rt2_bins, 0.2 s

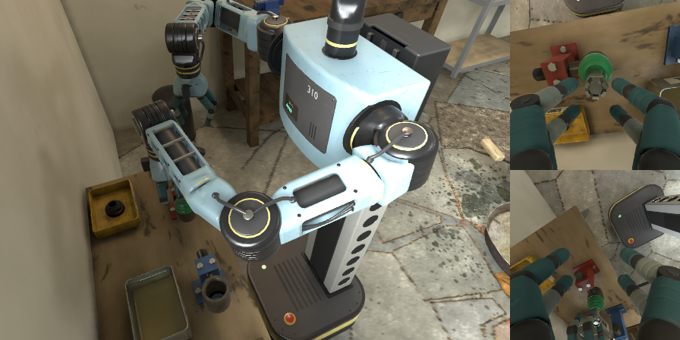R 309 -238 226, 0 1 -100, -87 50 1, 56, tips 19 -36 131, 19 36 131, -19 37 131, -19 -36 131. L 429 -61 155, 0 0 -100, 17 98 0, 37, tips 19 26 131, 19 -27 131, -19 -26 131, -19 27 131. Base. Camera 457 494 778, -28 -63 -72, -91 41 0

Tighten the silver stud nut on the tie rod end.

0 128 128 128 128 128 128 127 128 128 128 128 128 128 128 128 128 128 128 128 128 128 128 128 128 128 208 128 126 128 128 135 128 128 132 128 128 124 128 128 128 128
